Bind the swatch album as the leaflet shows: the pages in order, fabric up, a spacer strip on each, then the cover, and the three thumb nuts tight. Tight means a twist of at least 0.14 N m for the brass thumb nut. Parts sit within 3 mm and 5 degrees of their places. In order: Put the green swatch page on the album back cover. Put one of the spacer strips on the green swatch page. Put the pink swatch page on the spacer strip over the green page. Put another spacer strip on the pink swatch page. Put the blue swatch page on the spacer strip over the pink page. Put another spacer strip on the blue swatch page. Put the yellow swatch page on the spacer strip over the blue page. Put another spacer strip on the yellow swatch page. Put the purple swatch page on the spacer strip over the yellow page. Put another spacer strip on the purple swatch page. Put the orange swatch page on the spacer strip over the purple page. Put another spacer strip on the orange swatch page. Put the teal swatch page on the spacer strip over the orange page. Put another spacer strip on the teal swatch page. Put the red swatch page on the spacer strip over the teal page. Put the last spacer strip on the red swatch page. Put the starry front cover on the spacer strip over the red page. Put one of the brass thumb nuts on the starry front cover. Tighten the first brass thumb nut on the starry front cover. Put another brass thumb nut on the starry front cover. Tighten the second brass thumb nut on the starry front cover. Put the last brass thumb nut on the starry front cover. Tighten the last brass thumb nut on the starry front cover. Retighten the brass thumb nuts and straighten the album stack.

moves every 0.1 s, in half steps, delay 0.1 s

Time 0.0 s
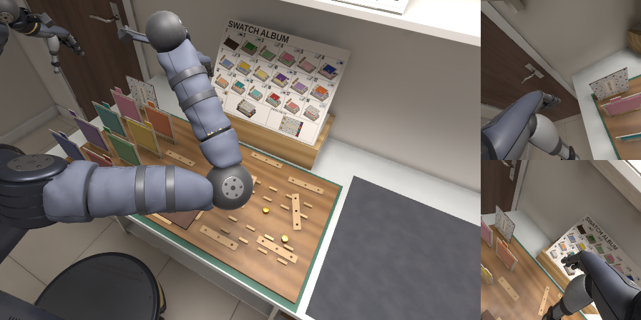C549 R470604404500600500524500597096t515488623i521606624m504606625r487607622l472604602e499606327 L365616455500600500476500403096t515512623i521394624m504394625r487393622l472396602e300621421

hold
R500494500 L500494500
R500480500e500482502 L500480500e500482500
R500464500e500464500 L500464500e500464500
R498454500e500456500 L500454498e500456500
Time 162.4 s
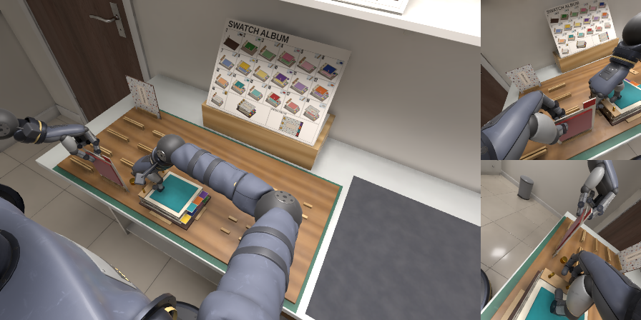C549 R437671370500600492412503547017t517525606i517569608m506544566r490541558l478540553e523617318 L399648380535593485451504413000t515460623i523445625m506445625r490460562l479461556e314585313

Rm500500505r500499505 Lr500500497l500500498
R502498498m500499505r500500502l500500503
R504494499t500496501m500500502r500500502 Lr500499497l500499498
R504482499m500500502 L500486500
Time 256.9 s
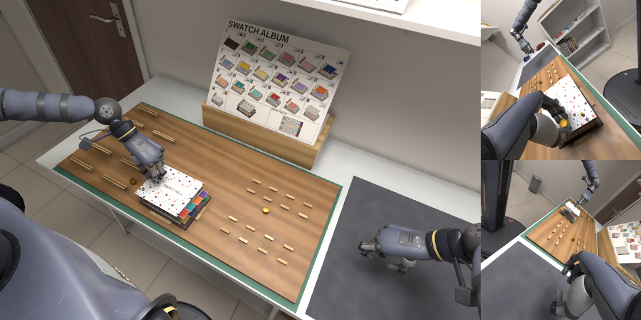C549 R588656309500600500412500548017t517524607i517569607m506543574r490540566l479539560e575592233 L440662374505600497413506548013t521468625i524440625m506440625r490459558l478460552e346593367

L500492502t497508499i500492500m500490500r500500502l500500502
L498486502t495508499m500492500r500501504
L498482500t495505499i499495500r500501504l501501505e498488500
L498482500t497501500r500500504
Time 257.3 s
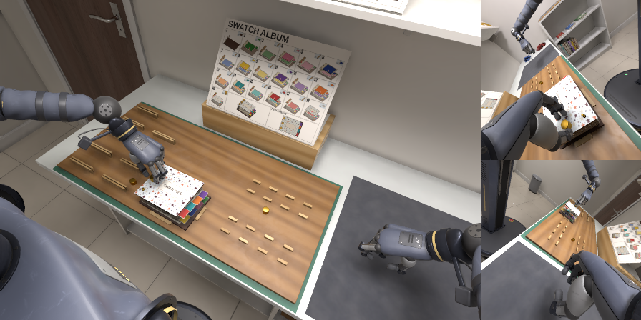C549 R588656309500600500412500548017t517524607i517569607m506543574r490540566l479539560e575592233 L440660374505600497412506548030t517476624i524431625m506431625r490460561l478460554e345592367

L500484500r500499503l501501504
L500490500r500500502
L500496500r500500502
hold
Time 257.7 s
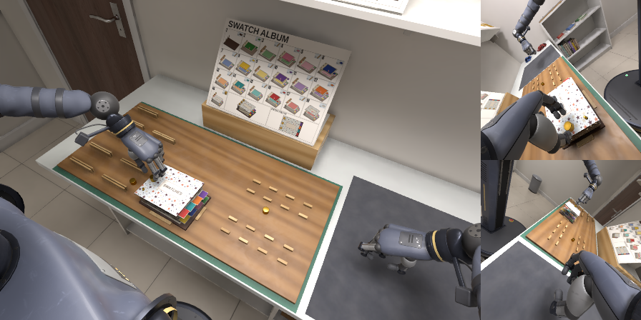C549 R588656309500600500412500548017t517524607i517569607m506543574r490540566l479539560e575592233 L440657374505600497412506548031t516476624i523430625m506430625r490460565l479461559e345591367

hold
L488492502502498500500t499505500i500495500m500495500
L475486507502494500500
L458488511502486500500
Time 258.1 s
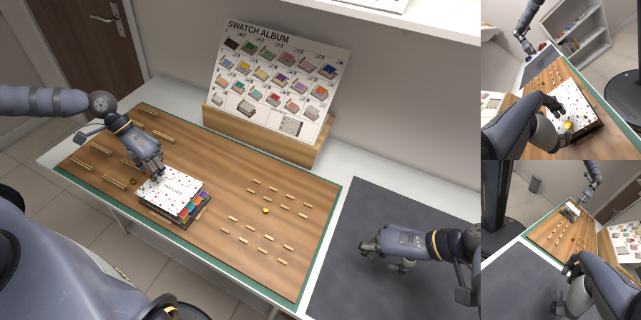C549 R588656309500600500412500548017t517524607i517569607m506543574r490540566l479539560e575592233 L438656375505600498412505547036t515478624i523427625m506427625r490460566l479461559e344591366

L444498515502480502500t500502500
L437524522501474504500
L438548526499470506500
L451560522499474508500
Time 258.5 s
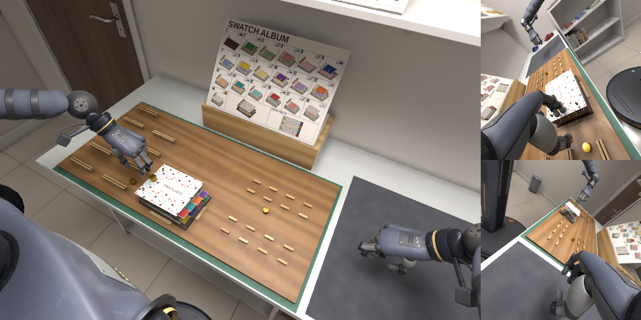C549 R588656309500600500412500548017t517524607i517569607m506543574r490540566l479539560e575592233 L426659379503600500405503531041t515481624i523425625m506425625r490460566l479461559e335589358

L468560514499480506500
L483546506501488504500
L494530501502494502500
L498518500502498500500
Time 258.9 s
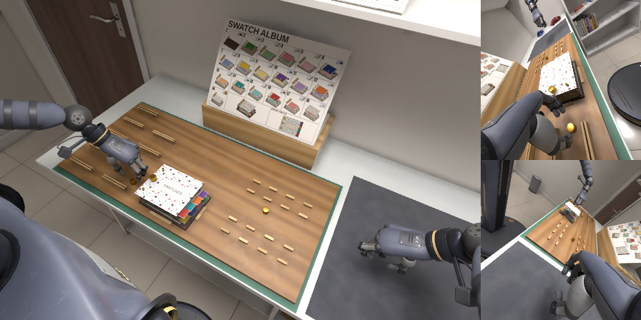C549 R588656309500600500412500548017t517524607i517569607m506543574r490540566l479539560e575592233 L419670381499600500402499519041t515481624i523425625m506425625r490460566l479461559e333589355

L500512500
hold
hold
hold
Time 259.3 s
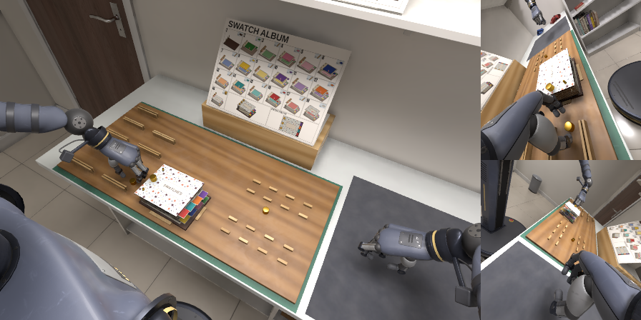C549 R588656309500600500412500548017t517524607i517569607m506543574r490540566l479539560e575592233 L419672381499600500402499518041t515481624i523425625m506425625r490460566l479461559e333590355

L498510500t500495500i500504500m500504500
L496520501
L496522501t500495500i500504500m500504500
L498518502500498498500t500496500i500504500m500504500
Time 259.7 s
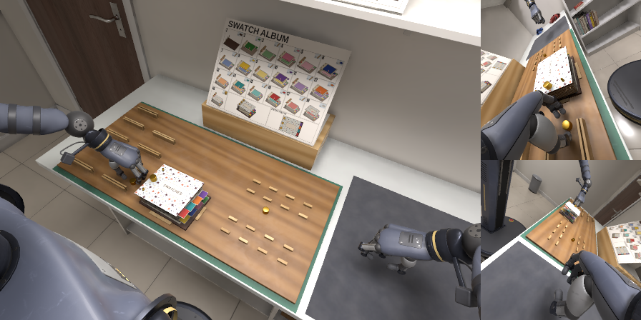C549 R588656309500600500412500548017t517524607i517569607m506543574r490540566l479539560e575592233 L419675381499600500402499518034t515477624i523429625m506429625r490460566l479461559e334591356

L500512500t500497500i500504500m500504500
L500506498500500500500t500497500i500504500m500504500
L500502500t500497500i500504500m500504500
Lt500497500i500504500m500504500
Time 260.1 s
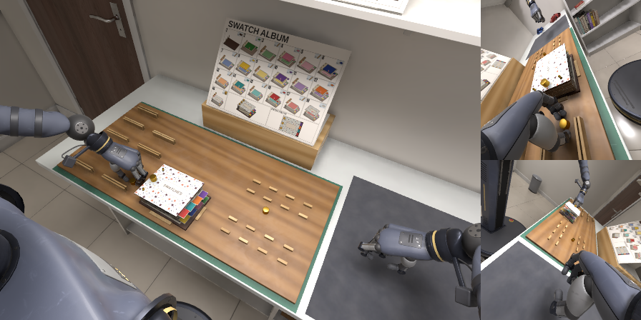C549 R588656309500600500412500548017t517524607i517569607m506543574r490540566l479539560e575592233 L419677381500600500402500518025t515474624i523433625m506433625r490460566l479461559e334592356

Lt500496500i500504500m500504500
Lt500496500i500504500m500504500
Lt500496500i500504500m500504500
Lt500496500i500504500m500504500
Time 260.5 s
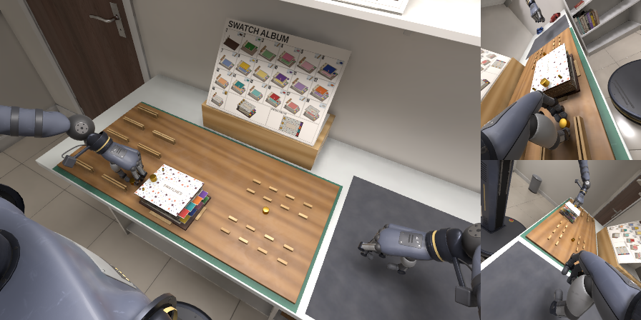C549 R588656309500600500412500548017t517524607i517569607m506543574r490540566l479539560e575592233 L419677381500600500402500518016t515470624i524438625m506438625r490460566l479461559e334592356

Lt500501500i500505500m500504500
Lt500496499i500502500m500501500
Lt501489497i499504498m500503498r500500498l500499498
L498496500t501482494i499505497m500505497r500500497
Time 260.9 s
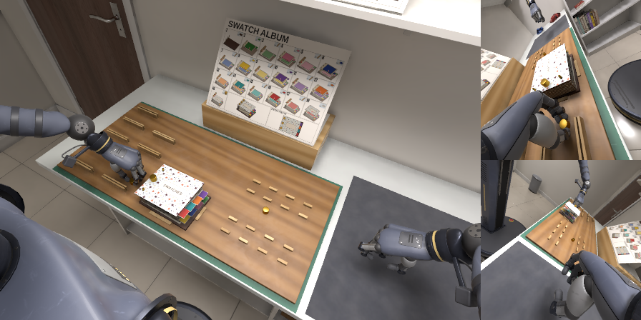C549 R588656309500600500412500548017t517524607i517569607m506543574r490540566l479539560e575592233 L419677381500600500402500518013t515469624i524440626m506440625r490460566l479461559e334592356

L498492500t501483494i499507497m500506497l501500497
L500482500500496500500t501484495i498509497m499508497r500500497l501500498
L502474500500490500500r500500497l501500498
L504468501500476500500r500500497l500500498
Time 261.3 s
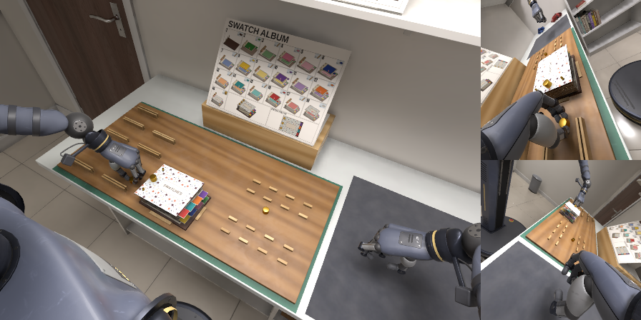C549 R588656309500600500412500548017t517524607i517569607m506543574r490540566l479539560e575592233 L419675382500600500401500516011t515466624i524440625m506440625r490460562l479461556e333591356

L506468501500462502500r500500497l500500498
L510470501501454504500
L512474500501450504500r500499497l500499498
L512480500500446502500
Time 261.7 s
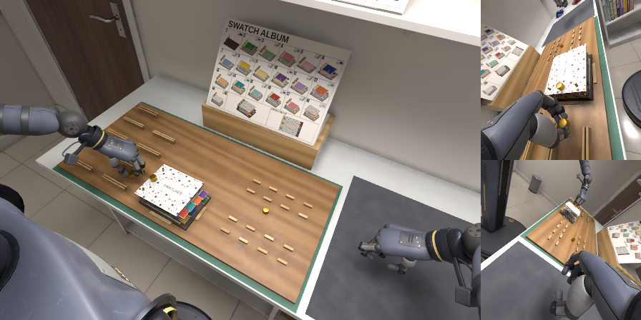C549 R588656309500600500412500548017t517524607i517569607m506543574r490540566l479539560e575592233 L420668382498600501401498487011t515467624i523440625m505441625r490460559l479460554e330588352

L510484499500446502500
L508486501500446502500r499499499l500499499
L510488503500446502500
L510490503500448500500
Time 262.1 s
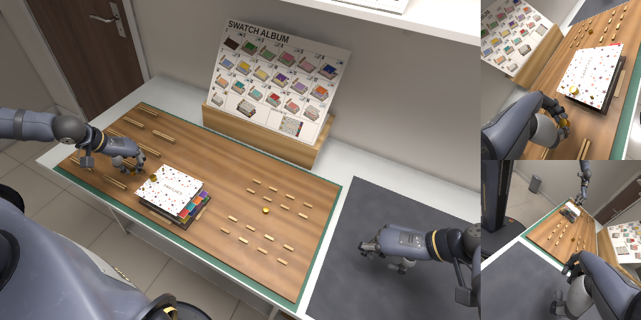C549 R588656309500600500412500548017t517524607i517569607m506543574r490540566l479539560e575592233 L422665382496600499414496449011t515467624i523440625m505441625r490459557l479459552e330588351

L512490504502448500500r500499499l500499499e517504522
L512490504502446500500
L516488504502446498500
L516488500500446498500
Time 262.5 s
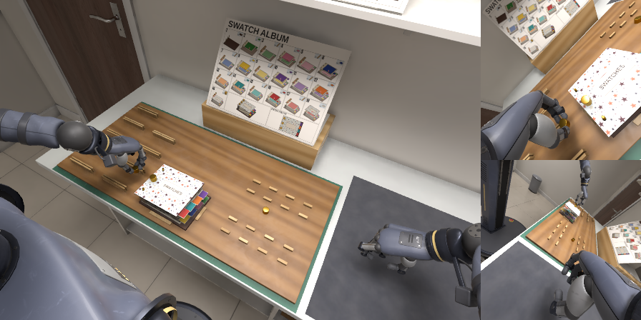C549 R588656309500600500412500548017t517524607i517569607m506543574r490540566l479539560e575592233 L424663383497600499440497420011t515467624i523440625m505441625r490458556l478458551e333589355

L518488500500448500500
L522488501500448500500
L526488501500448500500
L528488502502448500500e576522551
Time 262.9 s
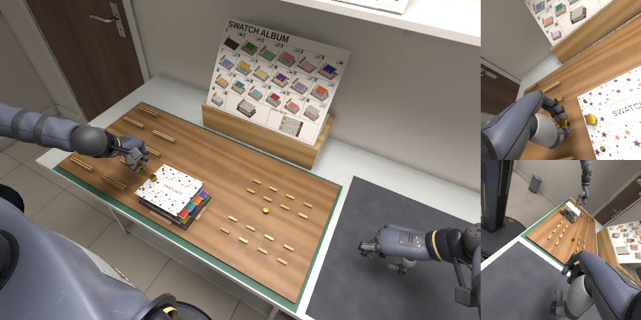C549 R588656309500600500412500548017t517524607i517569607m506543574r490540566l479539560e575592233 L429660383499600498476498403011t515467624i523440625m505441625r490458556l478458551e342594364

L530488502502448500500e582518549
L532486500500446500500
L534484501500446500500
L536486501502448500500e588516534
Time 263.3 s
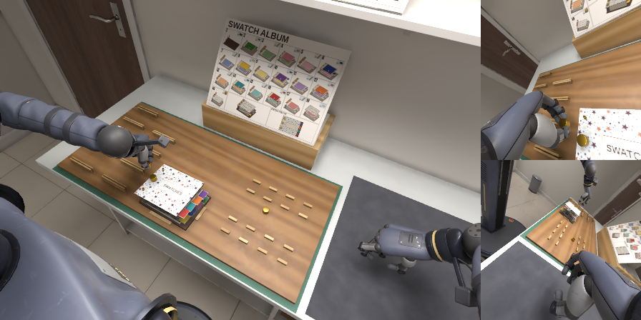C549 R588656309500600500412500548017t517524607i517569607m506543574r490540566l479539560e575592233 L436657383500600499516499401011t515467624i523440625m505441625r490458556l478458551e358599374

L536488501502450502500e591498532
L534490503500454502500e581484527
L528490502500462500500e564472521
L516494500500474500500e543478512
